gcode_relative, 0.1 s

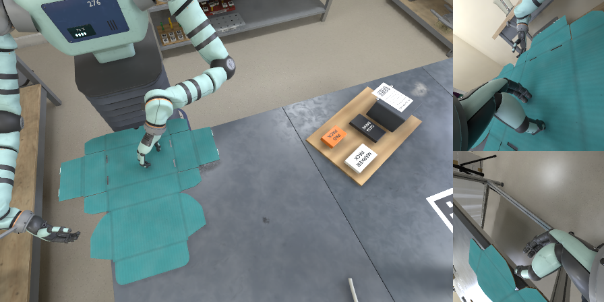R 611 -239 762, 32 95 3, 24 -5 -97, 28, tips 13 19 105, 18 59 105, 3 60 106. L 437 38 775, 0 0 -100, -65 76 0, 48, tips 12 -9 105, 18 -70 105, 4 -70 105. Base. Camera 867 176 1483, -46 14 -88, 31 95 -2

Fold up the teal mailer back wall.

T1 G91 G1 X12.2 Y6.1 Z0.5 A-0.2 B-1.0 C0.2 S27.5
T2 G91 G1 X0.1 Y0.3 Z-0.1 A0.0 B0.0 C0.0 S48.9
